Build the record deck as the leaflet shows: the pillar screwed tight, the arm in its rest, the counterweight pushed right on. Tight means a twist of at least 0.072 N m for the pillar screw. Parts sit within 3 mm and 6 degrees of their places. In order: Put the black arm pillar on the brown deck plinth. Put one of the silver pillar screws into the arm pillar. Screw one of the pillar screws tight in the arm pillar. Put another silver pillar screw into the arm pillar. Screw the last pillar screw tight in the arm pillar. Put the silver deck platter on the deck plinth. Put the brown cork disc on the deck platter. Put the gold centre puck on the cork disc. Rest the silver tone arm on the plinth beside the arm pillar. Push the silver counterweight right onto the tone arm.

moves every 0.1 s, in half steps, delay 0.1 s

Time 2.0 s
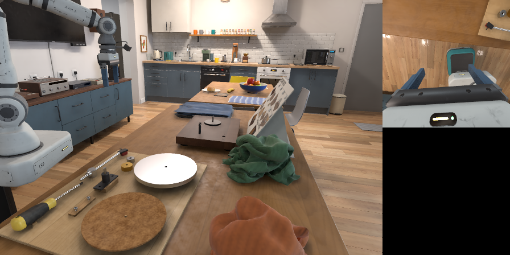C520 R415548506500600500495500400110e339464459

hold
B504500500
B513500500
B525500500
B535500500
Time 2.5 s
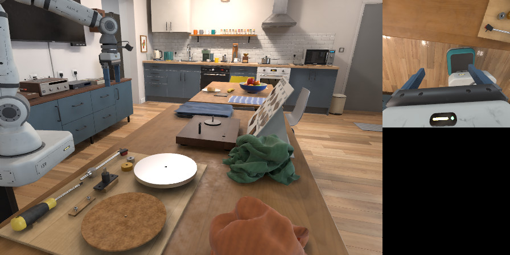C520 R419548506500600500495500400110e342464459

B542500500
B544500500
B543500500
B537500500
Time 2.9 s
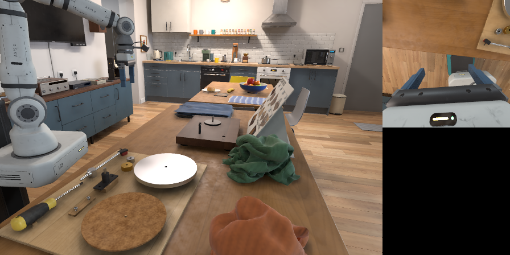C520 R436548505500600500495500400110e358464458

B528500500
B515500500
hold
hold
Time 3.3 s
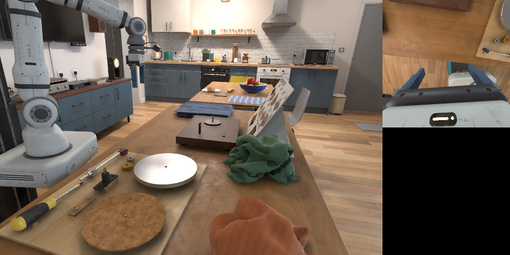C520 R446548505500600500495500400110e369464458

hold
hold
hold
R499504481
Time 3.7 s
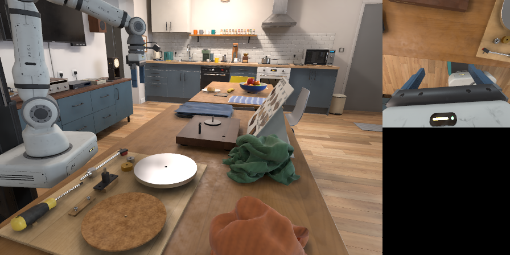C520 R446548505500600500495500400110e369464458

R498512460500502500494
R495518432500504500500
R494524416500506500489
R493528404500506500500
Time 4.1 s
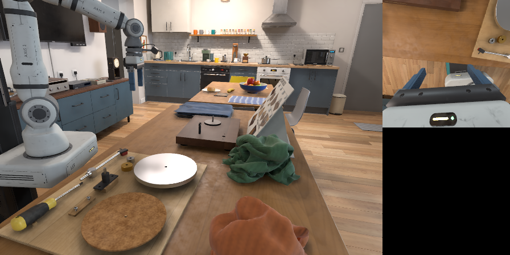C520 R445551495500600500493500400100e366464456

R494530399500506500496
R495532397499506498500
R496532399497506500495
R495530400497506500500
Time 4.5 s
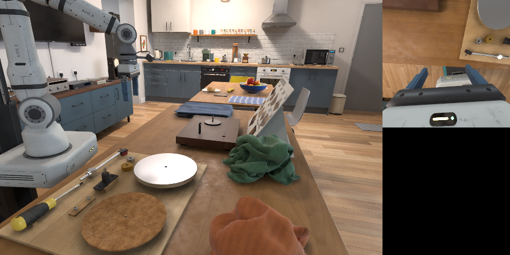C520 R444557474500600501489501401091e360464454

R495528397497506500496
R494530396498506501500
R494530396498506501496
R494532396497506500500
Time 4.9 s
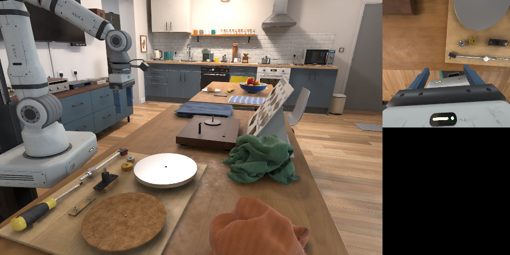C520 R442564453500600501485501401082e359464455

R492530397499506498496
R493528409
R496522422497504500500
R498516442
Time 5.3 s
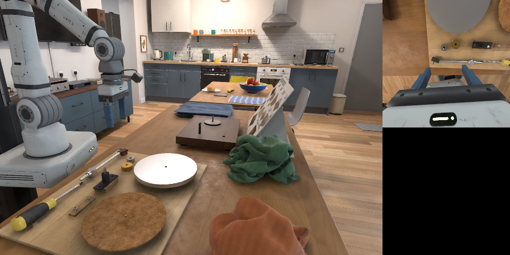C520 R441570433500600501481501402078e363464456

R499510461
R502504479498502501500
R501502492498502501503
R500500500
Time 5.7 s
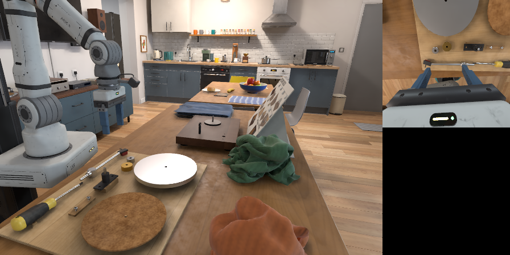C520 R441571426500600500479500402078e367464455

hold
hold
R500500500500500500503
R500500500500500500503
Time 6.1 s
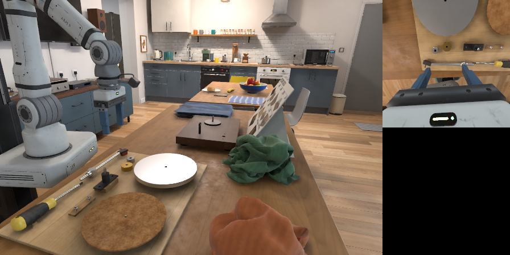C520 R441571426500600500479500402078e367464455

R500500500500500500503
R500500500500500500496
hold
hold
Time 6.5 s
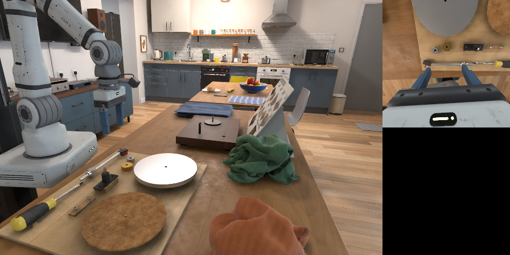C520 R441571427500600500479500402077e367464455

R499506486500500500496
R498512470500500500487
R499520451500502500500
R497526438500504500491
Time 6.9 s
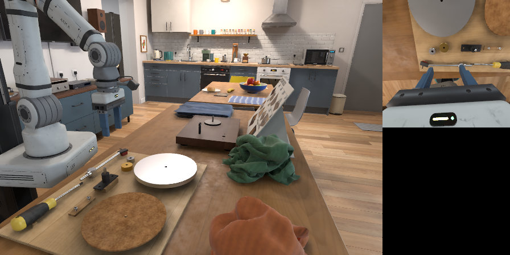C520 R441573422500600500479500402064e368464454

R497532428500504500500
R497532428500504500493
R498526435
R497522445499502498500
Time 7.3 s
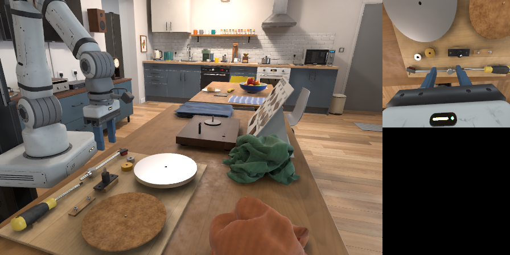C520 R440580408500600501476501403048e376464448

R498516460
R499512471498502501500
hold
R499502496500500500503
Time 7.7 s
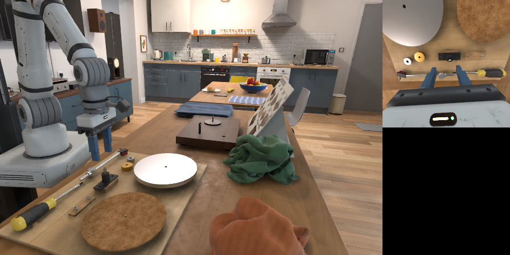C520 R440583400500600500475500403048e381465443

hold
R500500500500500500495
hold
hold
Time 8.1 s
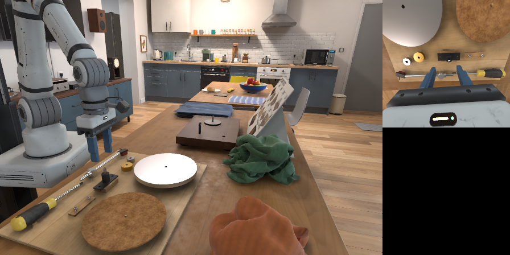C520 R440583400500600500475500403051e382466443

hold
hold
R502506496499502498500
R504512492499504498496
R506522488500504500500
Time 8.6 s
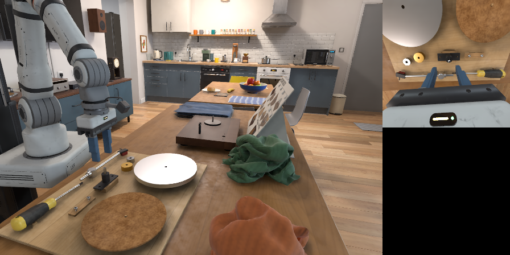C520 R440583400501600500475500403046e382466443

R508528487500506500497
R507534490498506501500
R505536494498506501500
R503538498
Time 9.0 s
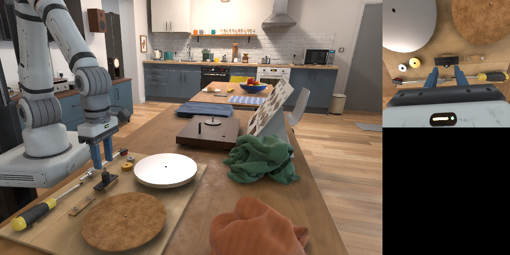C520 R441589397500600500471500404039e386467439

R502538499500500500496
R500534500
R500528500
R497522500
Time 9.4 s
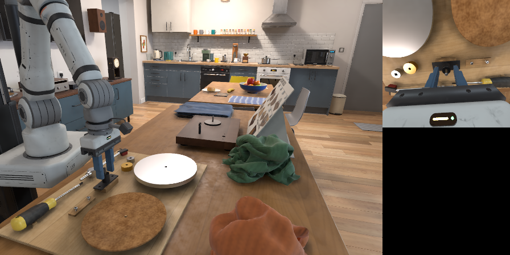C520 R442597397500600499470499405035e393470435

R497514500
R500506500
hold
hold
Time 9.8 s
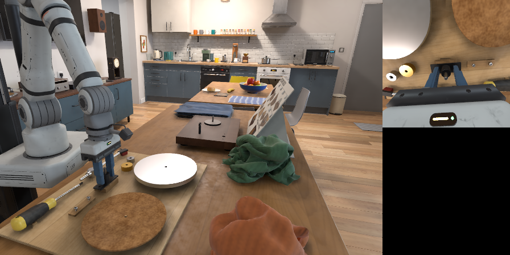C520 R442600397500600499470499405035e394470434

R500500500
hold
hold
R500500500500500500465
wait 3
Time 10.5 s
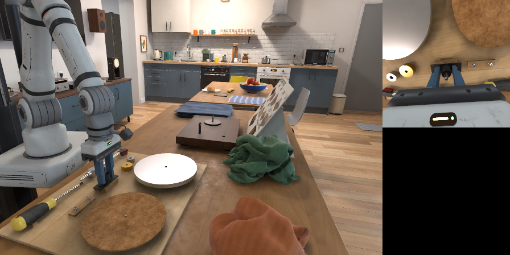C520 R442600397500600499470499405025e394470434

hold
hold
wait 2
R500482500
R500462500
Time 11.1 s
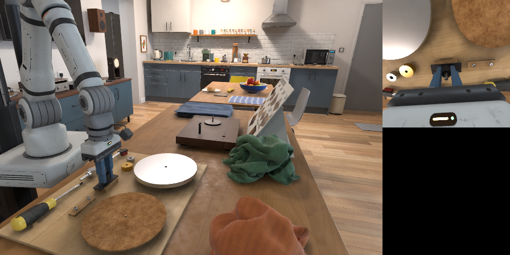C520 R442600397500600499470499405021e394470434

R504438505
R511422509
R531420522
R546432536
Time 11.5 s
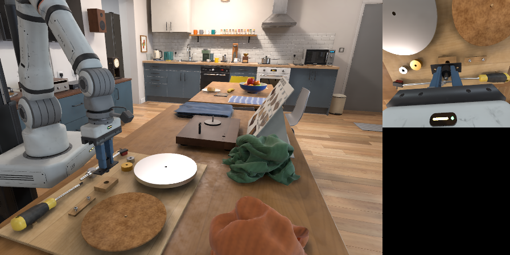C520 R444586398500600499470499405021e387467439

R561452547
R569470554
R574482558
R573490561502498499500
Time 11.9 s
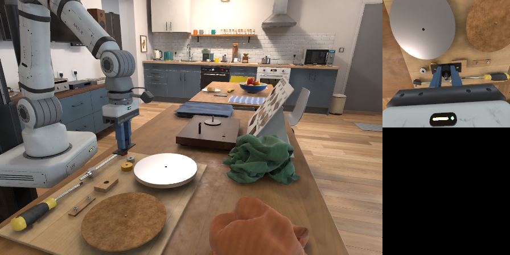C520 R456577409500600499470499405021e387466444

R573492561
R573494561
R574494562
R573496563502498499500
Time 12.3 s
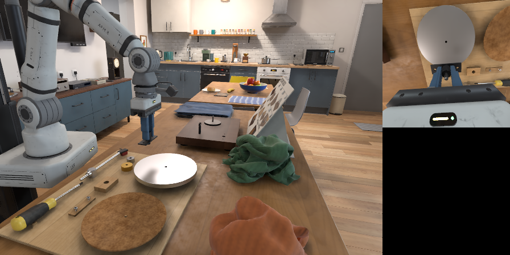C520 R472576421500600499471499404021e395468445

R572496562
R572496562502498499500
R572496562
R570496563
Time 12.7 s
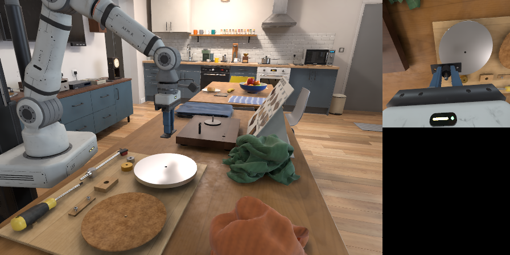C520 R487575434500600500472500404021e404472448

R572496562500498500500
R572496562
R572498562
R570498560500498497500
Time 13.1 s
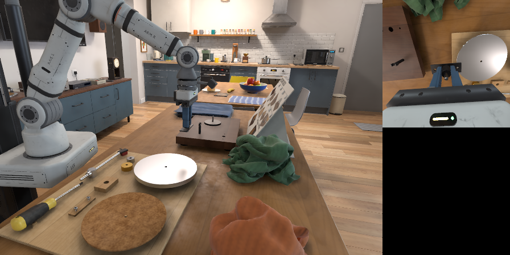C520 R502574447499600499473499404021e415477452

R570498560
R572498562502498499500
R573498561
R575500559
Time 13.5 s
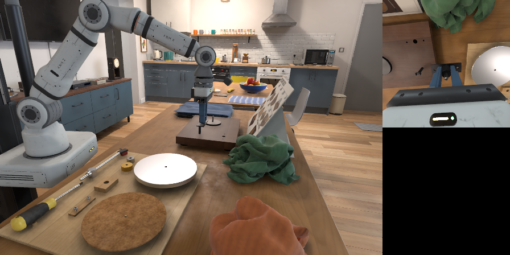C520 R517574460500600500474500403021e427484457

R575508559
R574516558
R565520552
R552518541
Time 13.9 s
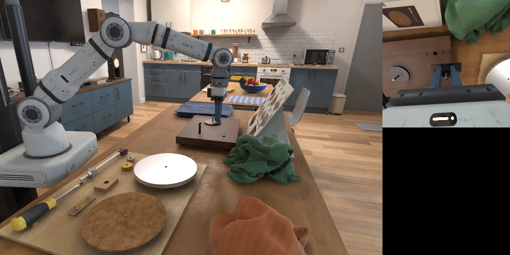C520 R532576472500600500474500403021e440497462

R537514530
R524510520
R511504509
hold
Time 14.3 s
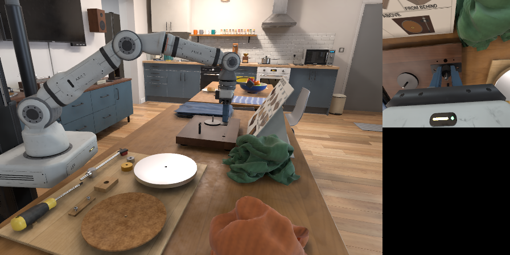C520 R539579478500600500474500403021e447507466

R500498500
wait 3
R500498500
hold
R502498499
hold
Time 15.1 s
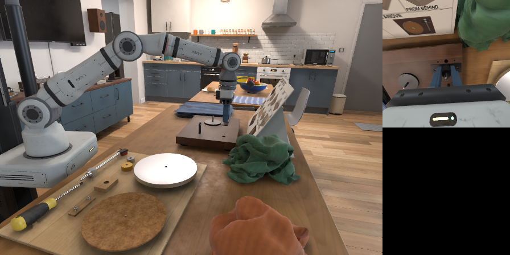C520 R540579478500600500474500403021e448508466

R500498500
hold
R498500501
R498506501500498500500
R496516501
R496528501500498500500
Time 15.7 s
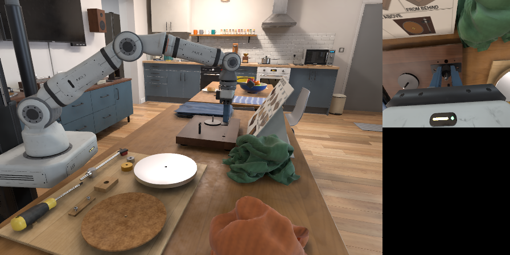C520 R540579478500600500475500403021e448508466

R496534501500498500500
R497536500
R498532501
R500524500
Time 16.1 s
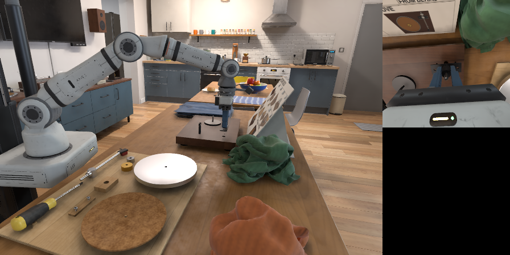C520 R539586478500600500476500403021e448508466

R500514500
R500506500
hold
hold
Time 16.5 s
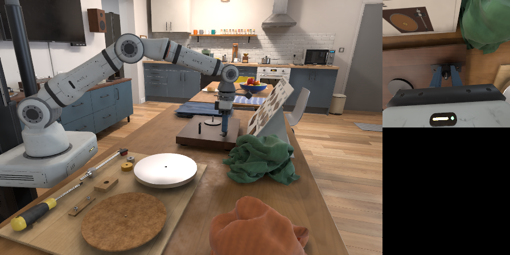C520 R539590478500600500476500403021e449509466

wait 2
R500500500
R500502500
R500504500
R500504500
R500504500
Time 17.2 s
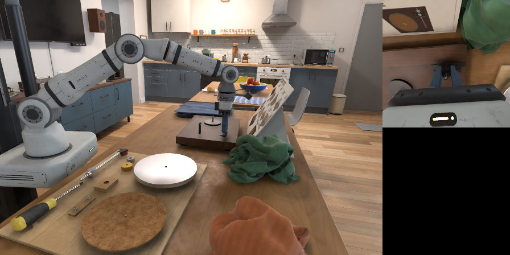C520 R539590478500600500476500403021e449510466

hold
R497502500
R497502500
R498504501
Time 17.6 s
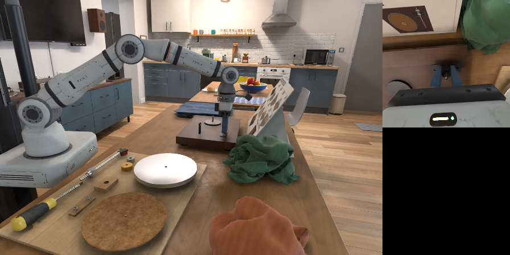C520 R539591478500600500476500403021e449510466

R500504500
R500504500
R499504498
R500504500
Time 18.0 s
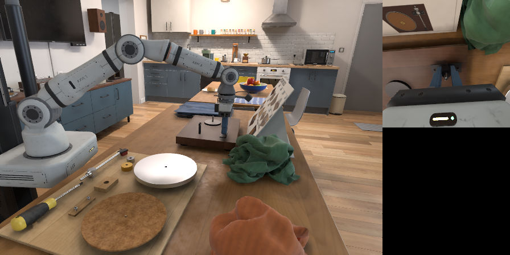C520 R539592479500600500476500403021e449510466

R500504500
R500504500
hold
R500504500
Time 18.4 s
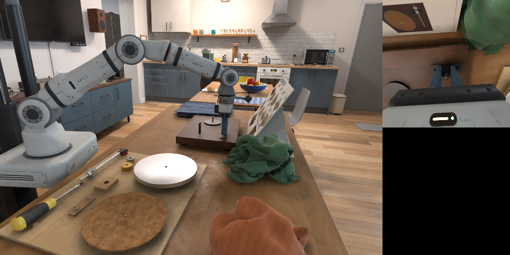C520 R539593479500600500476500403021e450510466

hold
R500504500
R500504500
R500504500
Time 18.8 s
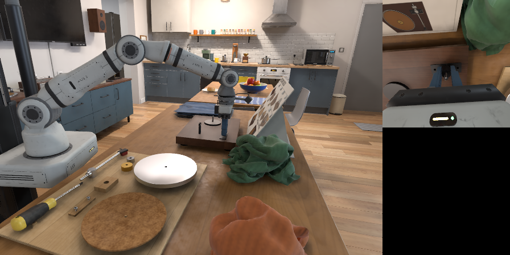C520 R539594479500600500476500403021e450511467

R500504500
hold
R500500500
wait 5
R500500500500500500516
hold
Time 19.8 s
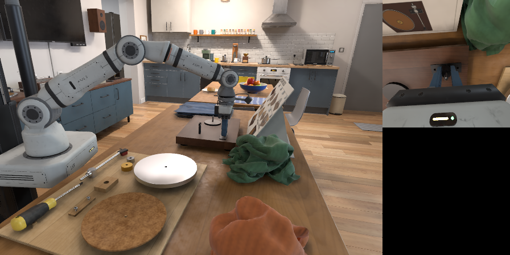C520 R539594479500600500476500403021e450511467

hold
hold
hold
hold
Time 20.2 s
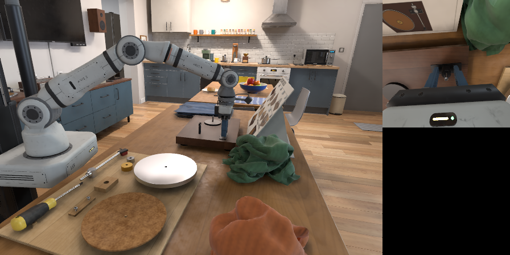C520 R539594479500600500476500403037e450511467

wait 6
R499482498
R497460500500500500503
R497430500
R491418494500500500497
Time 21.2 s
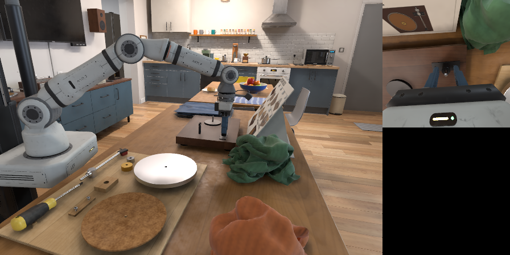C520 R539589478500600500476500403037e449510466

R467432472
R441456449500500500492
R426476435
R424486432
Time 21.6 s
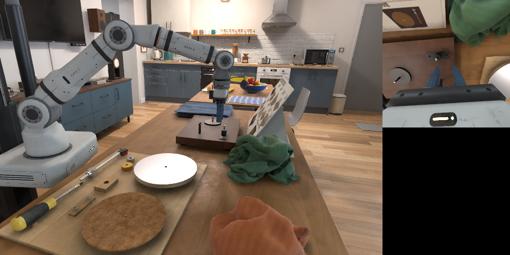C520 R531577471501600500476500403032e442499463

R424494432500504500500
R425498431500508500500
R426500428500512503500
R426500428500514503497
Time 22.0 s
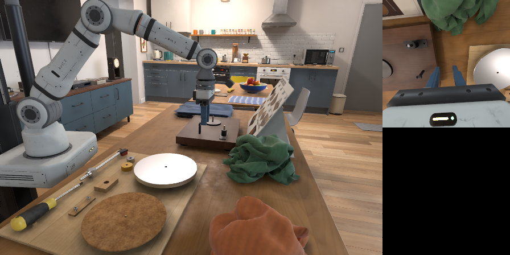C520 R515576457501600500472501404032e428486457

R426500428498514501507
R427502429500514500500
R429504428500514500500
R429506425498514501500
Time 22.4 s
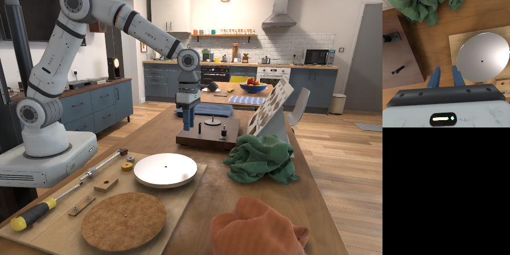C520 R500576442501600501463501407029e417478451

R429504425498514501500
R430506427500514500497
R432506426500514500507
R432508426498514501500
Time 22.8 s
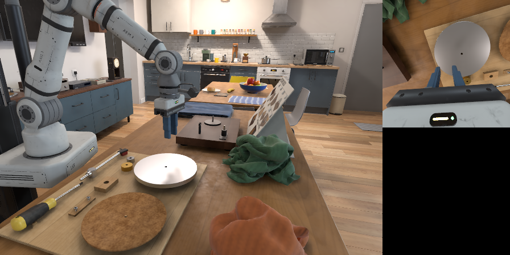C520 R485578427501600500453501412028e407473446

R430508427500514503500
R430508427498514501500
R430508427500514500500
R429510428500514500497
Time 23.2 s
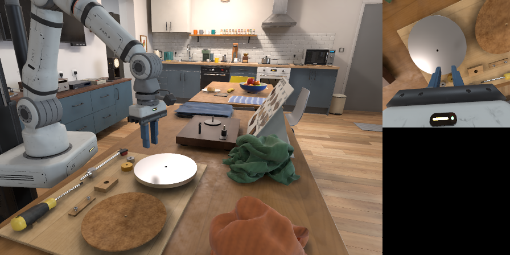C520 R471580411501600500445500417026e399470442

R429512428498516501500
R429514428498516501500
R429516428498514501506
R428522431498512501500
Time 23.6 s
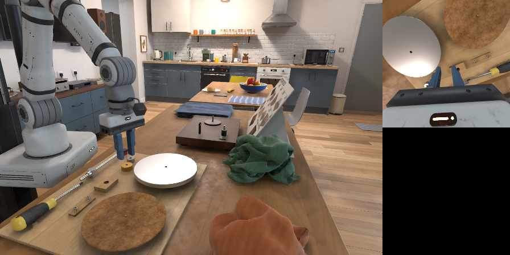C520 R456582396501600500436501423026e393469438

R433534437498508501500
R439550446
R448556456
R458552466
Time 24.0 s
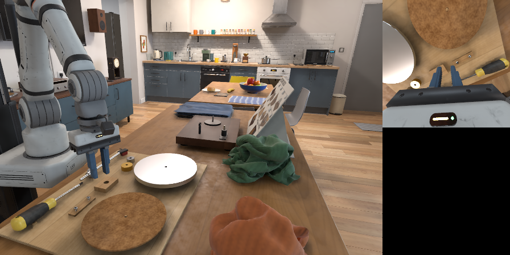C520 R441592383500600500432500427022e391470430

R470540475
R480528482
R491514491500500500500
R496504498
